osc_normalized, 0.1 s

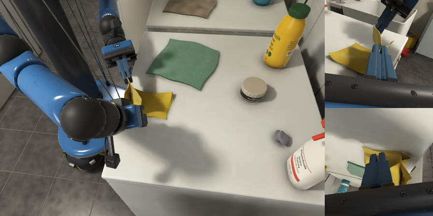R 604 19 56, -20 55 -81, -60 -72 -34, 3. L 467 65 73, 94 -31 -14, -32 -95 -5, 2. Camera 902 -106 554, -48 31 -82, 60 80 -5

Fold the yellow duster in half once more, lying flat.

[0.000, 0.000, 0.000, 0.000, 0.000, 0.000, 0.86, 0.018, 0.016, 0.010, -0.060, 0.059, 0.021, 1.00]
